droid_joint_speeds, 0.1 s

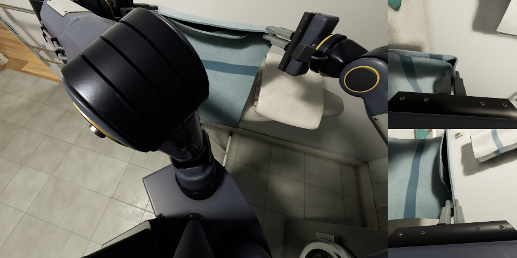R joints -10 64 83 83 -60 31 -78, 347 313 1158, -4 97 -24, 25 25 94, 5. L joints 70 -28 -37 105 62 81 -2, 121 535 1160, 88 35 -31, 24 24 94, 5. Torso joints 408. Camera 0 57 1404, 20 39 -90, 89 -46 0

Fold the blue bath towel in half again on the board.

[-0.02, 0.05, -0.04, -0.03, -0.02, -0.03, -0.03, 1.00, -0.03, 0.05, 0.01, 0.03, 0.04, -0.07, -0.06, 1.00, 0.000]
